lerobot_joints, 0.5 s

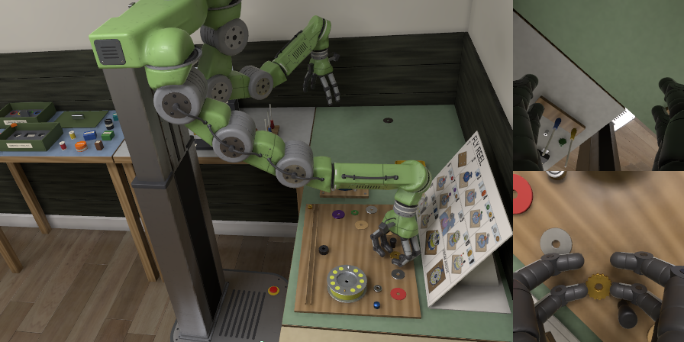R joints -7 42 4 40 127 120 4, 591 -185 14, -18 -23 -96, -79 62 0, 24, tips 18 -21 130, 18 19 131, -18 20 131, -18 -20 131. L joints 49 -27 89 53 116 152 -158, 333 485 179, 0 0 -100, 70 -71 0, 126, tips 18 74 147, 18 -74 147, -18 -74 147, -18 74 147. Torso joints 748. Base. Camera 538 -1178 1041, -24 78 -58, 97 21 -12
{"right_j1.pos": -7.2, "right_j2.pos": 41.7, "right_j3.pos": 3.6, "right_j4.pos": 40.2, "right_j5.pos": 126.9, "right_j6.pos": 120.3, "right_j7.pos": 4.1, "right_grip.pos": 19, "right_thumb_x.pos": 18.5, "right_thumb_y.pos": -21.0, "right_thumb_z.pos": 130.4, "right_index_x.pos": 18.4, "right_index_y.pos": 19.4, "right_index_z.pos": 130.8, "right_middle_x.pos": -18.4, "right_middle_y.pos": 19.7, "right_middle_z.pos": 130.9, "right_ring_x.pos": -18.4, "right_ring_y.pos": -19.8, "right_ring_z.pos": 130.6, "left_j1.pos": 49.0, "left_j2.pos": -27.3, "left_j3.pos": 89.3, "left_j4.pos": 52.5, "left_j5.pos": 116.4, "left_j6.pos": 152.4, "left_j7.pos": -158.1, "left_grip.pos": 100, "left_thumb_x.pos": 18.4, "left_thumb_y.pos": 74.0, "left_thumb_z.pos": 146.6, "left_index_x.pos": 18.4, "left_index_y.pos": -74.1, "left_index_z.pos": 146.5, "left_middle_x.pos": -18.4, "left_middle_y.pos": -74.1, "left_middle_z.pos": 146.5, "left_ring_x.pos": -18.4, "left_ring_y.pos": 74.1, "left_ring_z.pos": 146.5, "t1.pos": 748.1, "forward.pos": 0.0, "left.pos": 0.0, "turn_left.pos": 0.0}

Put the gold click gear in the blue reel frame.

{"right_j1.pos": -7.2, "right_j2.pos": 41.7, "right_j3.pos": 3.6, "right_j4.pos": 40.2, "right_j5.pos": 126.9, "right_j6.pos": 120.3, "right_j7.pos": 4.1, "right_grip.pos": 7, "right_thumb_x.pos": 18.5, "right_thumb_y.pos": -14.1, "right_thumb_z.pos": 130.8, "right_index_x.pos": 18.4, "right_index_y.pos": 10.0, "right_index_z.pos": 130.9, "right_middle_x.pos": -18.4, "right_middle_y.pos": 19.4, "right_middle_z.pos": 130.2, "right_ring_x.pos": -18.4, "right_ring_y.pos": -19.6, "right_ring_z.pos": 130.0, "left_j1.pos": 49.0, "left_j2.pos": -27.3, "left_j3.pos": 89.3, "left_j4.pos": 52.5, "left_j5.pos": 116.4, "left_j6.pos": 152.4, "left_j7.pos": -158.1, "left_grip.pos": 100, "left_thumb_x.pos": 18.4, "left_thumb_y.pos": 74.0, "left_thumb_z.pos": 146.6, "left_index_x.pos": 18.4, "left_index_y.pos": -74.1, "left_index_z.pos": 146.5, "left_middle_x.pos": -18.4, "left_middle_y.pos": -74.1, "left_middle_z.pos": 146.5, "left_ring_x.pos": -18.4, "left_ring_y.pos": 74.1, "left_ring_z.pos": 146.5, "t1.pos": 748.1, "forward.pos": 0.2, "left.pos": 0.1, "turn_left.pos": 0.0}
